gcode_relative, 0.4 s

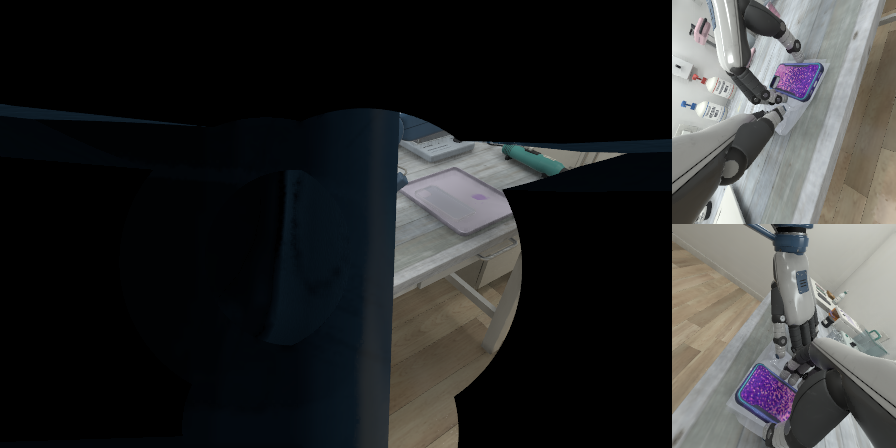R 723 -275 24, 2 -3 -100, 82 57 0, 80, tips 21 15 177, 30 116 178, 6 116 178, -17 113 173, -40 113 155. L 807 -91 7, 27 24 -93, -31 94 15, 41, tips 79 -148 105, 38 -203 138, 6 -217 145, -25 -206 138, -57 -175 121. Camera 546 229 507, 19 -77 -61, -97 -25 0

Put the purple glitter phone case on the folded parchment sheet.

T1 G91 G1 X2.1 Y-0.9 Z-2.1 A0.0 B0.0 C0.0 S65.0
T2 G91 G1 X0.0 Y-0.1 Z0.0 A0.0 B0.0 C0.0 S39.2
